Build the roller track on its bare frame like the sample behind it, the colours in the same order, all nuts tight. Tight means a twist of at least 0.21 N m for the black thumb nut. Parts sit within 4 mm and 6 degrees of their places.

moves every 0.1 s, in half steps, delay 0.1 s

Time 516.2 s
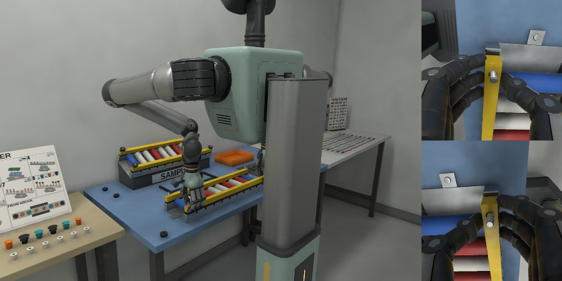C513 R569627593497600503568504427013t500483645i523515646m500514647r477514647e631510595 L482627511498600503432497573014t500516644i523485647m500485646r477485646e420517501

hold
L500500496t500493498i500503500m500503499r500502500
Lt500507504i500485504m500488504r500480505
Ri500493497 Lt500533507i500444501m500469506r500450503
L500498498t500549504i500421486m500452503r500425489
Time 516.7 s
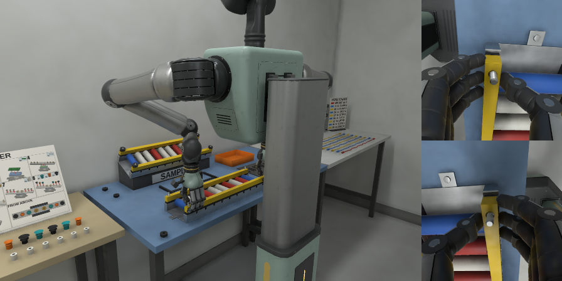C513 R568627593497600503568504427013t500483645i523514646m500514647r477514647e631510595 L482627511498600503432497573021t500518646i523479649m500480648r477476649e420517500

Lt500549499i500430480m500457498r500434481
Lt500537494m500469495r500464485
Li500483488m500483495r500486492
Li500493494r500490493
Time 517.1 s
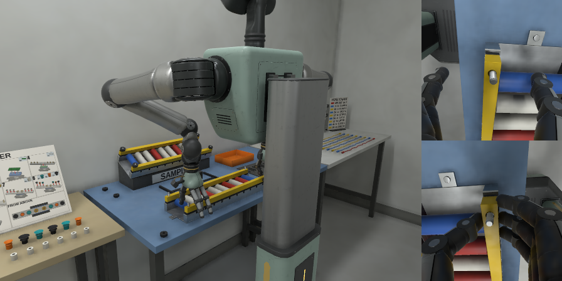C513 R568627593497600503568504427013t500483645i523514646m500514647r477514647e631510595 L482627511498600503432497573119t500568648i523402633m500432649r477406636e420517500

Lt500505497r500492493
Rt500508498i500499500m500495499r500497499
Rt500495503i500517505m500511504r500515504 Lt500502499r500496497
Rt500468506i500549504m500536505r500557501
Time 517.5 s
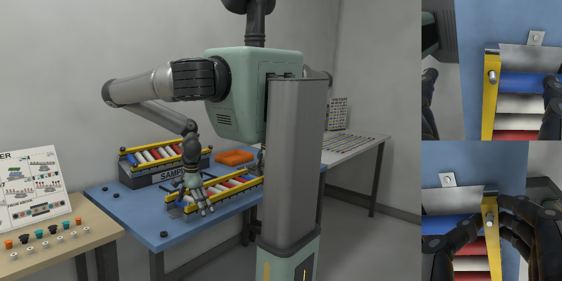C513 R568627593497600503568504427014t500483645i523515647m500515647r477515647e631510595 L481627511498600503432497573126t500574645i523398629m500426647r477401632e420517500

R502500498t500449503i500571492m500550502r500580487
Rt500449498i500569481m500548496r500570480 Lr500499499
Rt500463494i500539484m500531494r500540480
Ri500516491r500516488
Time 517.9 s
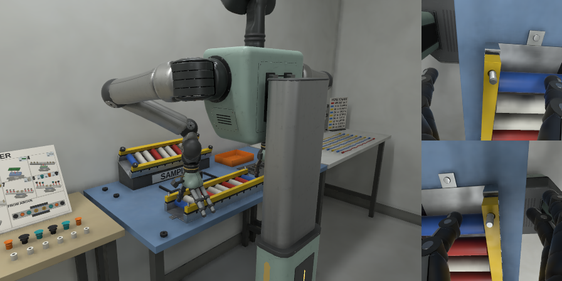C513 R569627593497600503568504427108t500439650i523587641m500564650r477592638e631510595 L482627511498600503432497573126t500576645i523398629m500426647r477397629e420517501

Rt500492497i500510492r500506495
Rt500495498i500509493r500504496
R495484494500496500500t500501499m500497500 L493484491500490500500t500496500m500503500
R487458491500492500500t500504499m500493500r500503497 L478458482500474500500t500493500m500507500
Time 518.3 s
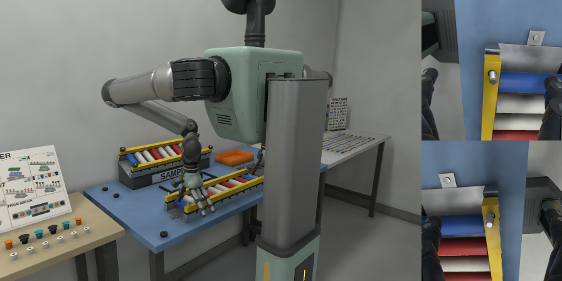C513 R569627593497600503569504427126t500426646i523601631m500573647r477600631e631510594 L481626511498600503431497572126t500576645i523398629m500426647r477398629e419516500

R464438480500478500500t500508500m500490500 L450442467500450500500t500490500m500510500e456446448
R434434463500456498500t500510500m500490500 L420440450500422498500t500489500m500511500e435436402
R408452450500438496500t500510500m500489500e401506571 L399456441500404498500t500490500m500511500
R395478443500430496500t500508499m500489499e370512583 L388482436498398498500t500492500m500511500
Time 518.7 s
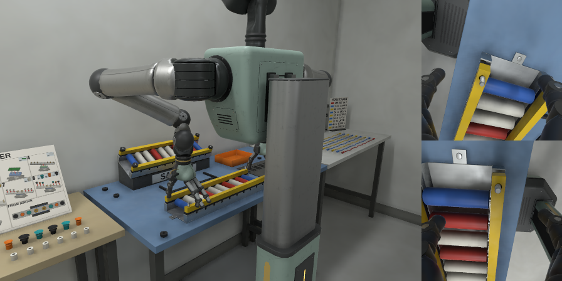C513 R559615588497600502584504446109t500435646i523603629m500562647r477600632e621509602 L469615503498600502406497535109t500565646i523398629m500438647r477398629e407505480

R393496439498428496500t500506499m500489499 L388500436498396498500t500494499m500511499
R391498441500426498500t500506500m500489500 L391502438500396498500t500494499m500511500
R393498437500426498500t500507500m500489500 L393500439502398498500t500494499m500511500
R397500437500428498500t500508500m500489501e327510523 L397498439502400498500t500493499m500511500e513514324
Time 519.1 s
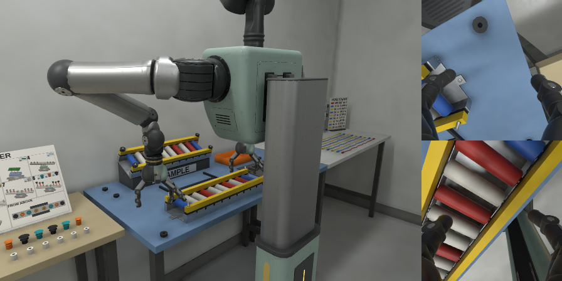C513 R535614575499600500600501498089t500443645i523603629m500549646r477600632e585512615 L445614490499600500409499459088t500557645i523398629m500451646r477398629e401503441

R412502445500438498500t500509500m500489500e354504506 L410498446500412500500t500492500m500512500e523528359
R438500463500456500500t500509500m500488500 L435500459498438500500t500491500m500512500
R465498478500476500500t500509500m500488500 L465500478500464500500t500491500m500512500
R489500493500490500500t500509500m500490500 L489498495500486502500t500490500m500510500
